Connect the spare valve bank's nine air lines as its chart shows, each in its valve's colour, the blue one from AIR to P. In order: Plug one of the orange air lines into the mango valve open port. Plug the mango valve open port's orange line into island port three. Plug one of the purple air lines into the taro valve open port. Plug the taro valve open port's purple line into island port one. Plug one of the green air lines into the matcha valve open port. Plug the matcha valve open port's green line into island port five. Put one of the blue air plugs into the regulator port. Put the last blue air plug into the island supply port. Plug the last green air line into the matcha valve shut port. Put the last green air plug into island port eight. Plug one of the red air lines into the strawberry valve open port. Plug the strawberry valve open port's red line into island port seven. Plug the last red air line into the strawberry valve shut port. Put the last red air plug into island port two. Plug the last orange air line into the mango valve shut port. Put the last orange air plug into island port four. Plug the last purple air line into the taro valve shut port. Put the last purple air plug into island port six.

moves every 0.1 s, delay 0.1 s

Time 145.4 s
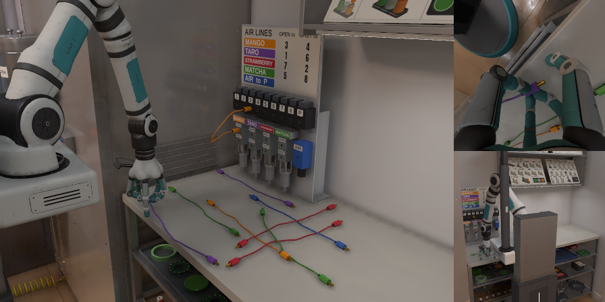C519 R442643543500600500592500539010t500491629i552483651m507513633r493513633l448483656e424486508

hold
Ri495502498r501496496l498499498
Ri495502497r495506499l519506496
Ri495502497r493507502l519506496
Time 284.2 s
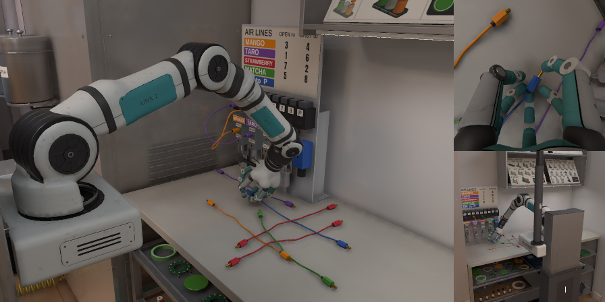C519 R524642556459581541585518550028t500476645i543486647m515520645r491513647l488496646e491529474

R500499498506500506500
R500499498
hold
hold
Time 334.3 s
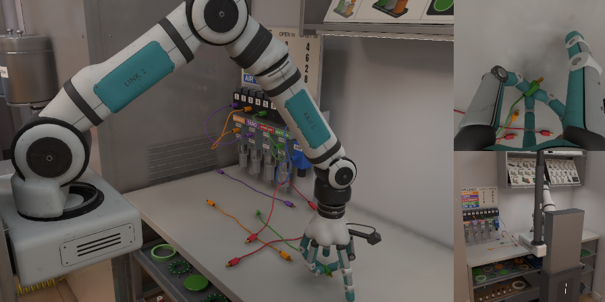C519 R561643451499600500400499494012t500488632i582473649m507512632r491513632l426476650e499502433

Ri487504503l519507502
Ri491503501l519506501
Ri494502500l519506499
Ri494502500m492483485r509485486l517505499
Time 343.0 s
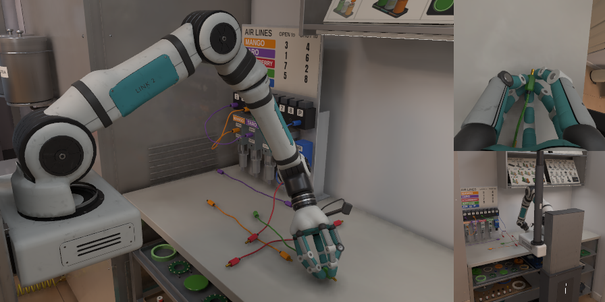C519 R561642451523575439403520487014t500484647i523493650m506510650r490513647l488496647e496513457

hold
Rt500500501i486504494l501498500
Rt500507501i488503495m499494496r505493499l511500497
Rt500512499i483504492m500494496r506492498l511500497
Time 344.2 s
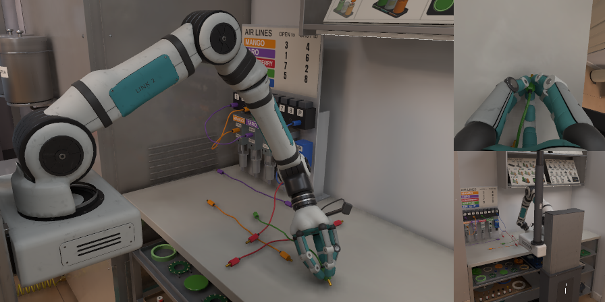C519 R561642451523575439403520487010t500489649i515498649m507513650r494511648l489498648e496513457

Rt500489499i508497500m505507500r500499500l495495500
Rr500499500l494493501
Rt500489499i508498500r500501500l494493500
Rt500487499i508498500m502504501r500501500l499499499
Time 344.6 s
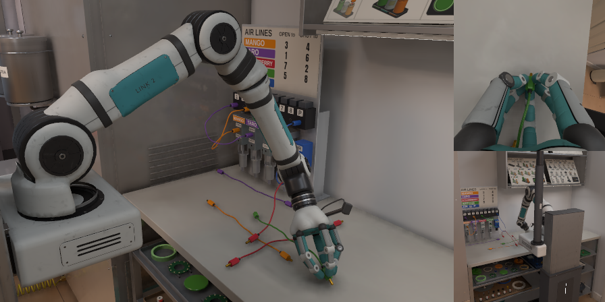C519 R561642451523575439403520487017t500482647i519496648m510516649r493511648l486494648e496513457

Rt500490501i510497501m500500501l503503498
Rt500495502i512496502l504504499
Ri513496502l503503499
Ri511497501m499499500l502502500
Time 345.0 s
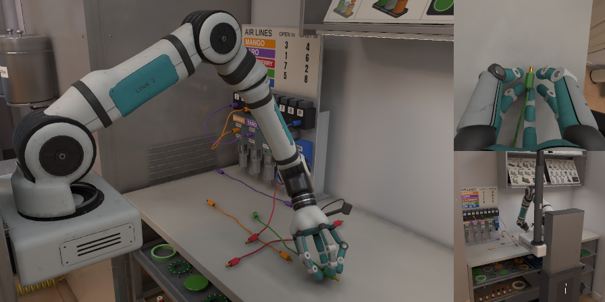C519 R561642451523575439403520487028t500470648i530493649m512519650r493512648l486494647e496513457

Rt500501500
hold
hold
hold
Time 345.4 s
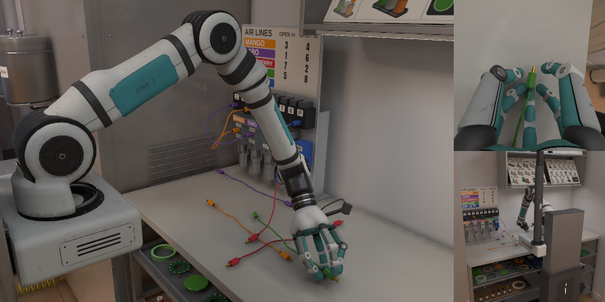C519 R561642451523575439403520487027t500471649i541490650m511519650r493512649l488496647e496513457

R500499499504500501500
R500499498508500503500
R500498496512500505500
R500498496515500506500
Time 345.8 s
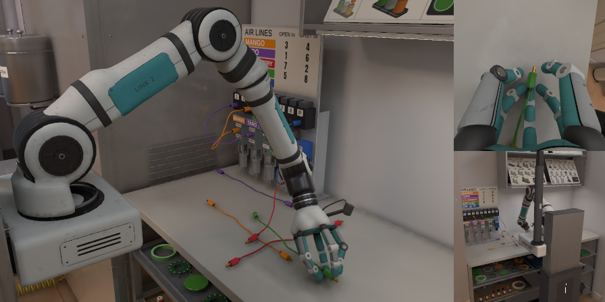C519 R561642451521581445402518489027t500471649i541490650m511519650r493512649l488496647e496509453

R501498496517500507500
R501498495518501507500
R501498496518501506500
R501498496517500506500
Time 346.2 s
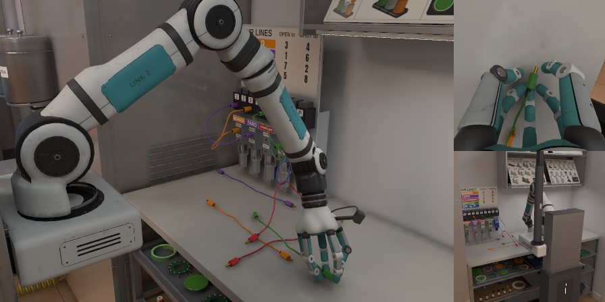C519 R561642450513592464401511492027t500471649i541490650m511519650r493512649l488496647e496504446

R501498496515500506500
R501498497513500505500
R500499498511500504500
R499499498508500503500
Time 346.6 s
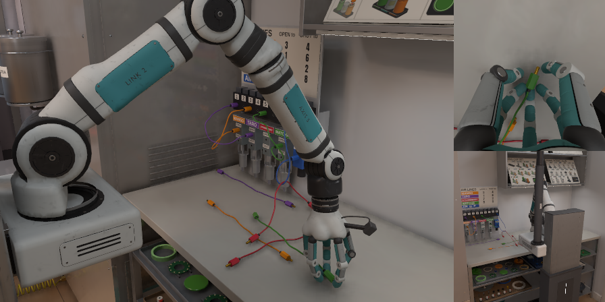C519 R562642449505599485400504494027t500471649i541490650m511519650r493512649l488496647e497501437

R500499499504500502500
hold
R499500499
hold
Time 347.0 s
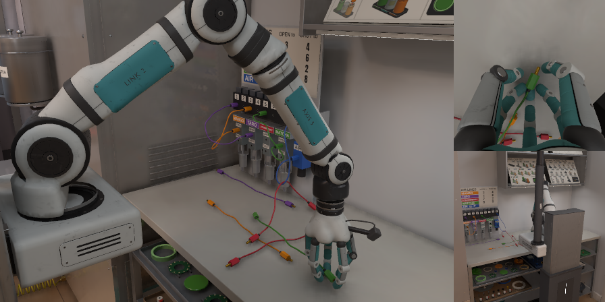C519 R562642449502600493400501494027t500471649i541490650m511519650r493512648l488496647e498501435

hold
R499499500497500498500
R498499501493500497500
R498499502488500495500
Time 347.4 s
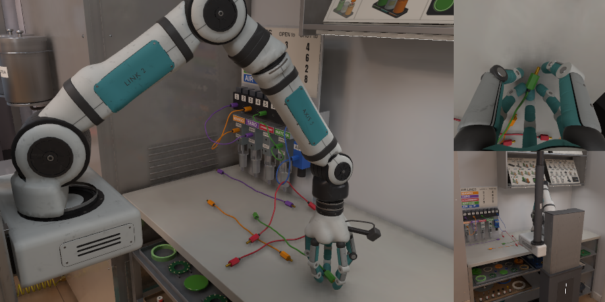C519 R562642449503600491400502494027t500471649i541490650m511519650r493512649l488496647e498501435

R498499502484500494500
R498500503483500494500
R499500503483500493500
R498500502483500493500
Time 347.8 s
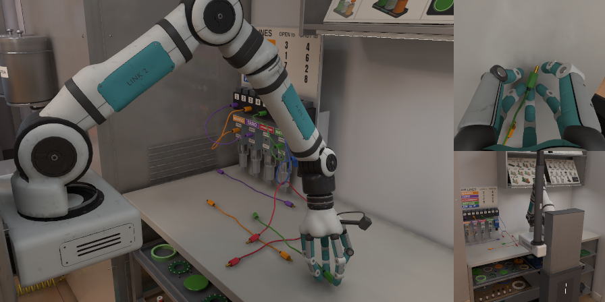C519 R561642450510595470401509493027t500471649i541490650m511519650r493512648l488496647e496503443

R498500502483500493500
R499500502484500494500
R499500502486499494500
R499500501490499495500
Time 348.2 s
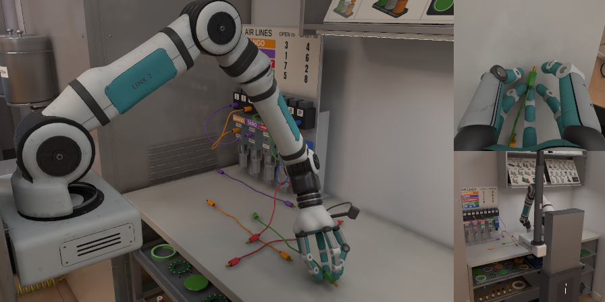C519 R561642450519583448402516490027t500471649i541490650m511519650r493512648l488496647e496509452

R499500501493500497500
R499500500496500499500
hold
hold
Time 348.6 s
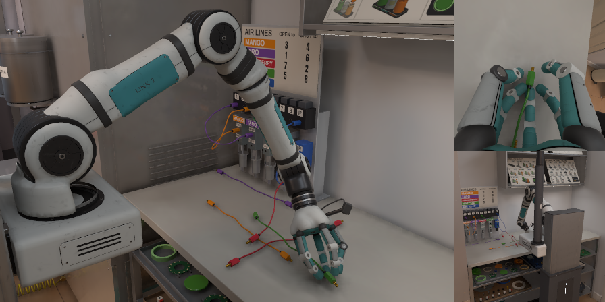C519 R561642451523576439403520487027t500471649i541490650m511519650r493512648l488496647e496512457

hold
Rt500515498i485501498m495489497
Ri491499502
Rt500511498i491500501m495490497
Ri491502500m496494497
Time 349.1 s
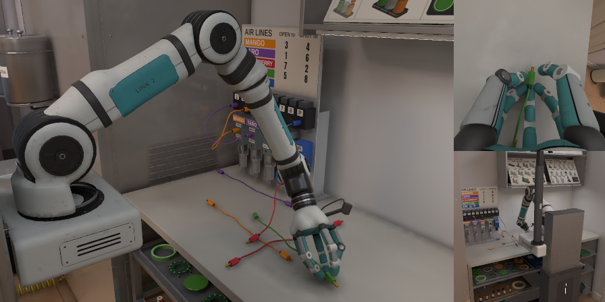C519 R561642451523576439403520487014t500482648i533490650m508512649r493512649l488496647e496513457

Ri488504498l501501499
Ri488504498m497497498
Ri488504497m496497498l502501498
Rt500502499i488504496m498498499l503501498
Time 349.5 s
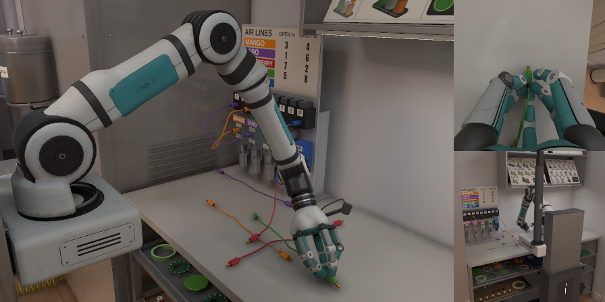C519 R561642451523576439403520487010t500485647i520493650m506507647r493512649l488496647e496513457

Ri487504495m498499499
Ri490504496l504502498
Rt500502499l504502499
Rt500501500m500498499r502499500
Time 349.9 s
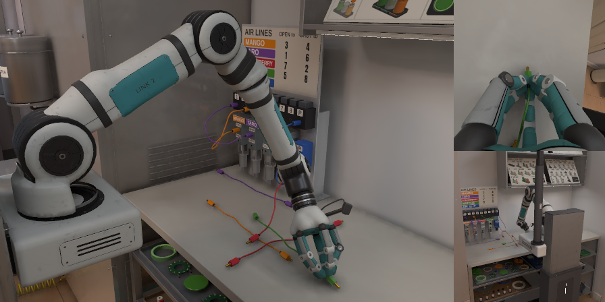C519 R561642451523576439403520487009t500486647i511496647m505508647r493512649l488496646e496513457

Rt500506500i494502497m498495496r498501498l503501499
Rr508486492l512503495
Rr508484490l512502495
Rr506485491
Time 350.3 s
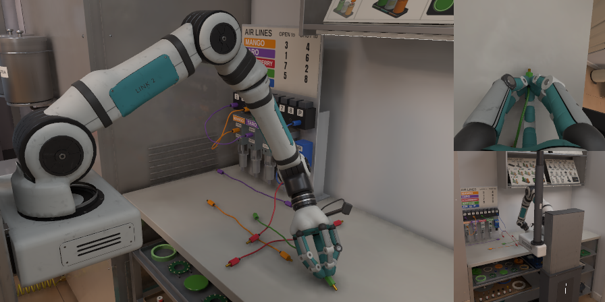C519 R561642451523576439403520487007t500489648i510497647m505509647r494510647l489497647e496512457

Rt500508497i490503494r507483490
Rt500512494i485506490r506483489
Rt500515492i484506490
Rt500516491r507484489
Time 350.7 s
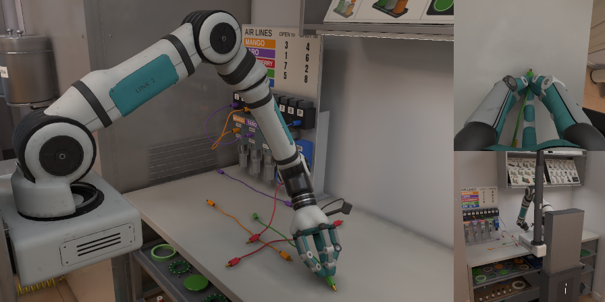C519 R561642451523576439403520487004t500489648i510497647m505508646r494508647l490495648e496512457

Rt500501499m496493497r506494496
Rt500502498m497494497r510490492
Rt500502498m497494497r511489491
Rt500504498m495491495r512487490
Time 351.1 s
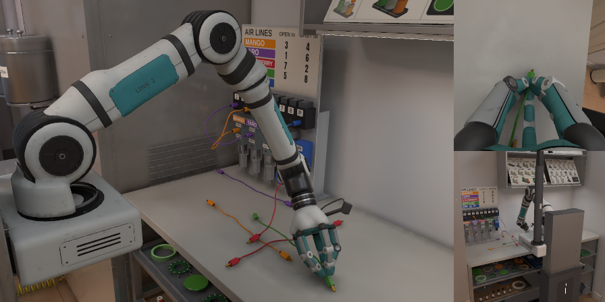C519 R561642451523575439403520487004t500490647i508497646m505508647r494508647l490495648e496512457

Rt500505497m494488491r512487489
R500500499500500500500t500507497m492486489
hold
R499499500t500502499m498497498r503496497
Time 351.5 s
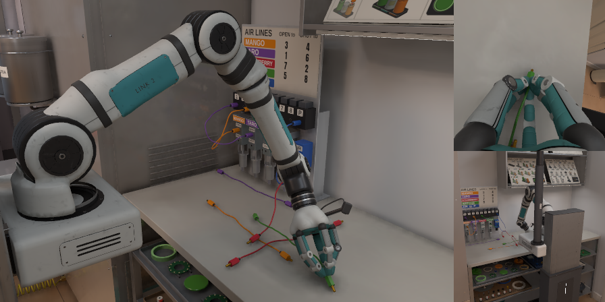C519 R561642451523575438403520487002t500490647i509497646m505507646r495507647l491494648e496513457

R496492505500498500500t500504498m496494496r505492494
R492483513500494499500t500505497r508489492
R487472523500491498500t500507496m494490493r510486489
R483465530500489498500t500509495i488505492m493487491
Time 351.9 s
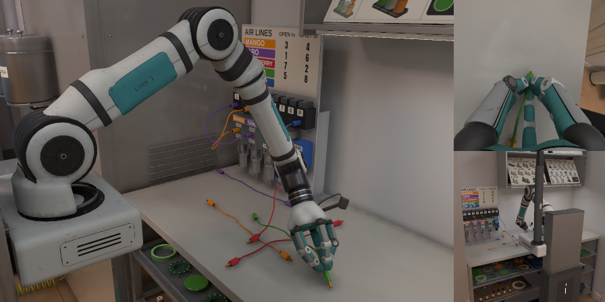C519 R560639454526575439404520483003t500490647i507497646m504507646r494508647l490494648e493510458

R482462533500488497500t500510495m492486490l510505494
R482462532500487497500t500511494m492486490r509486489
R482462531500487496500
R482463531501488496500t500502499m498497498r503496497
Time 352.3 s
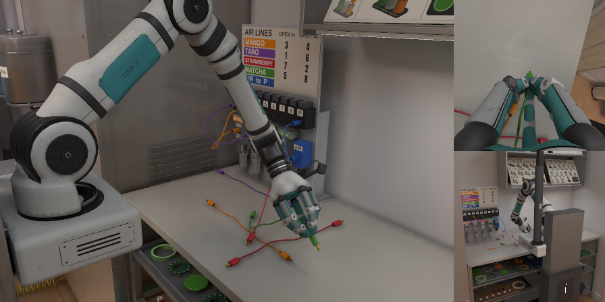C519 R552623468540573445409524466002t500490647i507497646m504506646r495507646l491494648e480497460

R483463531502489496500t500503498m497495496r505493495
R483462531502489496500t500504498m495492495r508489493
R483462531502489495500t500506496m494489492
R483463531502489495500t500508496m492486491r508488492
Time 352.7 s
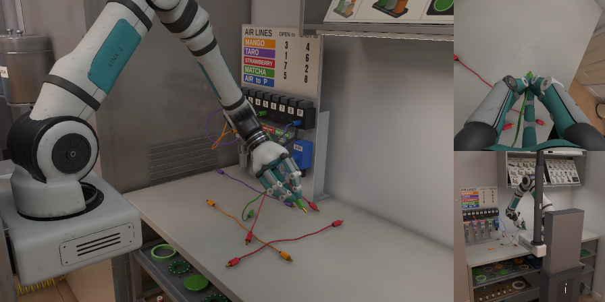C519 R545607483554571455419531451003t500490647i507497646m504507646r494508646l490495648e467487458

R483463531503489495500t500509495m492486490r509486490
R483462531504489494500t500511494m492485489r510486489
R482462531504489494500t500502499m498498498r503496497
R482462531504489494500t500504499m497496497r506493495
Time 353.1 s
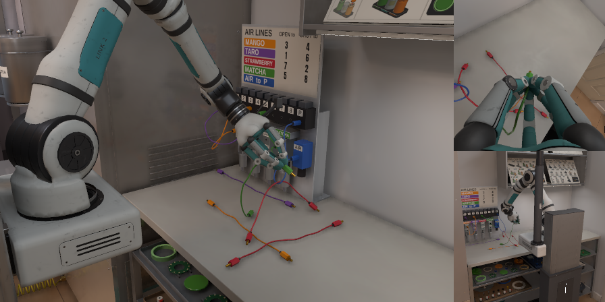C519 R538590498567568469431540440001t500490647i507497646m504506646r494507647l490494648e455479453

R483462531505489495500t500506498m496493495r509490492
R483462531505490495500t500508496m494490492r511486489
R482463530505490494500t500509495m493488491
R481465528504490494500t500509493m492486489r510486489
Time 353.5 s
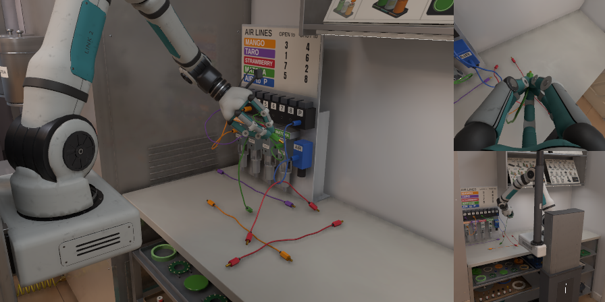C519 R530574513576563485445549432002t500491648i507497646m504507646r495508647l490495648e447474447

R480471519501490494500t500510492m495491494
R478478509499489494500t500502499m498497499r503496497
R478486499497489494500t500503499m497496498r506493495
R478491492495490495500t500505499r508489492
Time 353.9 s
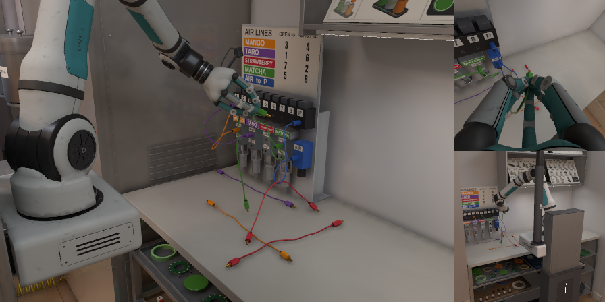C519 R521561522583556499462555426002t500490647i507497646m504507646r495508647l490495648e440471442

R479496488493490495500t500506498m495492495r509486490
R480498487493490495500t500508497m494489492r509486489
R480499486494490495500t500509496m493488492r509486489
R480500485494490495500t500510494m496494496
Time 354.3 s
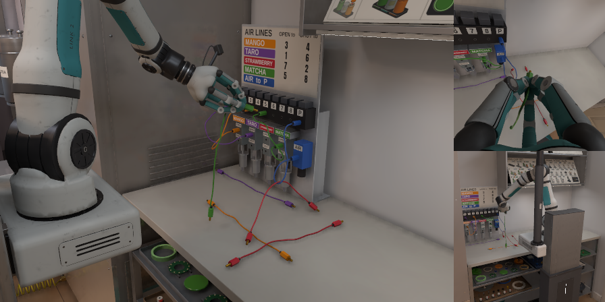C519 R512559519586550507478550416002t500491648i507497646m505507646r494508647l490495648e436469434

R480500485494490495500
R480500485494490495500t500502498m497495497r505494496
R481500485494490495500t500503497m497495497r507490494
R481500485494490495500t500504495m498496497r509488491
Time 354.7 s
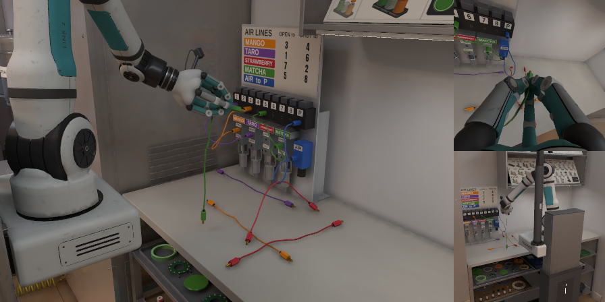C519 R503559513588544517496543410003t500491648i507497646m505507646r494508647l490495648e433467425

R482500485495490495500t500505495m497494496r510487490
R482501486495490495500t500503498m497495497r510486489
R485502489494490495500t500503500m497496497
R490503494495492496500
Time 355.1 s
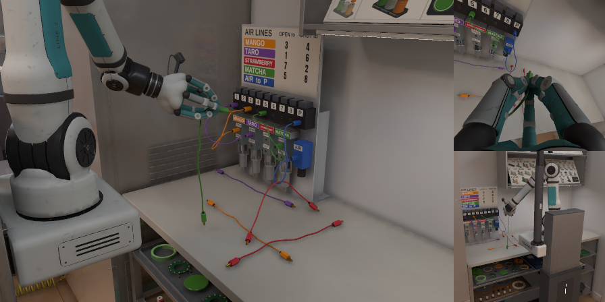C519 R495559507588538527513535407004t500489646i508497646m505508647r495507647l491495648e431467415

R495502497t500504500m497495497r503497498
Rt500506499r505494496
R501499499500500500500t500508497r508491492
Rt500507497r511487490
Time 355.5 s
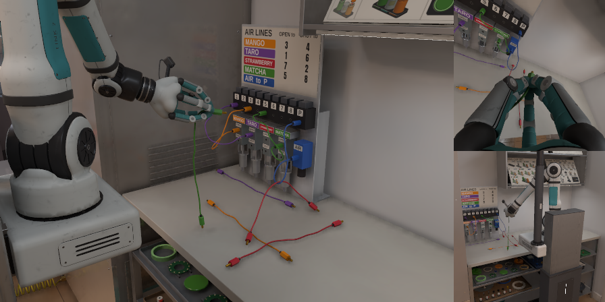C519 R492560506587536532521530407005t500490648i507497646m506509647r494508647l491495648e430467413

Rt500507495r512487489
Rt500504497
Rt500503497
R503504503498499499500t500502498
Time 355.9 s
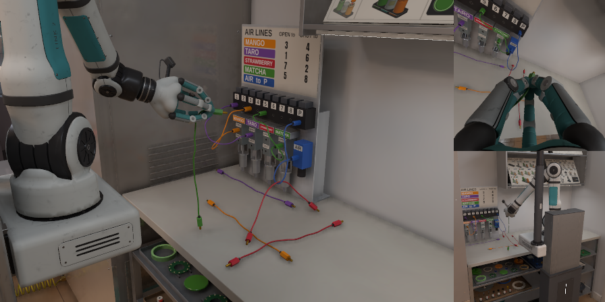C519 R492560506587536532521530407004t500491648i507497646m506509647r494508647l491496648e430467413

R507511508494498497500t500502499
R512521516490497496500
R517531523487495494500r512488489
R521537527486493493500
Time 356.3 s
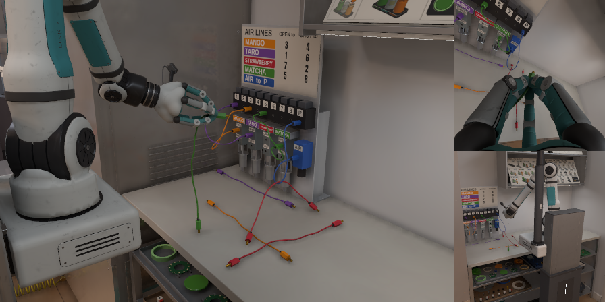C519 R495565510588536531525521406006t500488648i508497646m506509647r494507647l491495648e432467423

R521539528486492493500r512488489
R521539528487492494500
R521538528489492495500r512488489
R521538528490491495500
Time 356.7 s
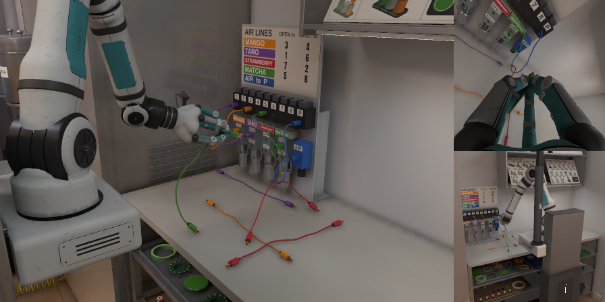C519 R504582523588534533536498407005t500488648i508497646m507509647r495507646l491496648e438474450

R521538528491490495500r512488489
R522538528492490495500
R522538528493491495500
R524535529495492495500
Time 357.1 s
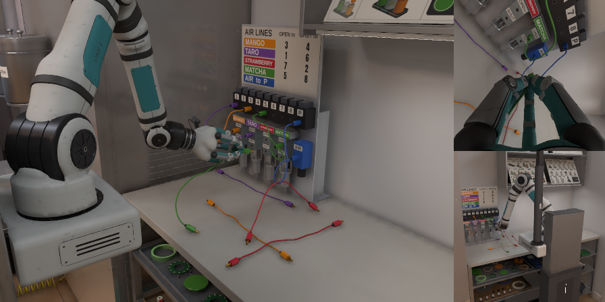C519 R515601538586532541548480415005t500489648i507496646m507509647r495507646l490496648e449491473

R527530530498493496500r512488489
R530521528501496496500
R531510525504500497500
R528502520505501498500
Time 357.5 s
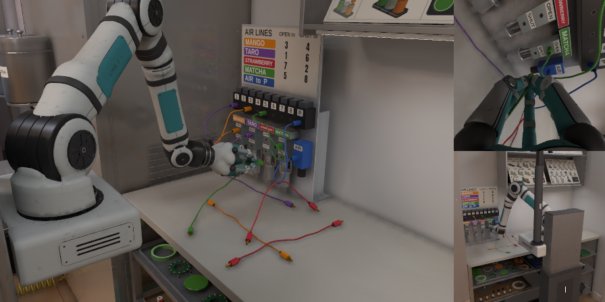C519 R527613551585527546552475418004t500489648i507496646m507509647r495506646l490496648e458505482

R522498515504501498500
R513497508503501498500
R505498503
hold
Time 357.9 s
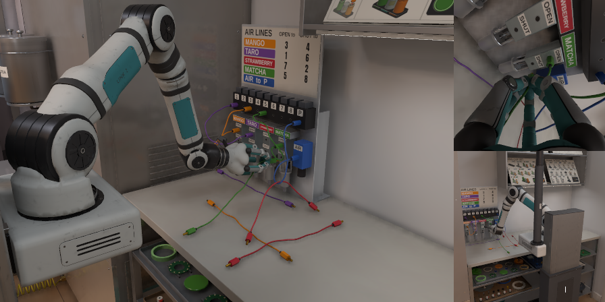C519 R535613557586523545550477416004t500489648i507496646m507509647r495506646l490496648e461509484

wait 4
R500498499
Rr503496497
Rr505493495
Rr508490493
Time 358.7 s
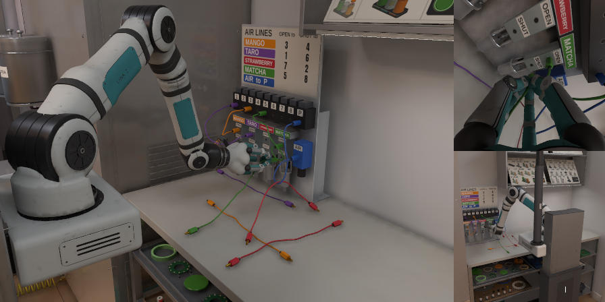C519 R535613558586522545550478416005t500489648i507496646m507509647r495507646l490496648e461510484

Rr510488491
R500498498500499500500r511488490
R500499499502495498500r511487489
R501501499503490497500r512488489
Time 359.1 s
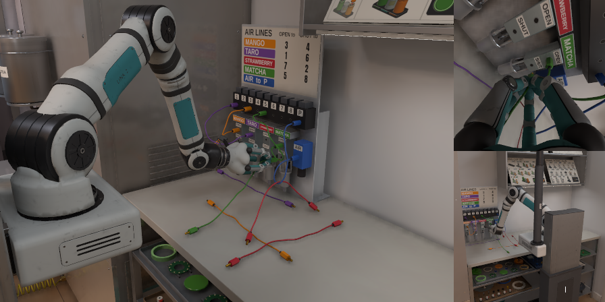C519 R535613558586523546550478417005t500489648i507496646m507509647r495506646l490496648e462509484

R502502498503487496500
R501501499503488496500
R500501499502493498500r512488489
hold
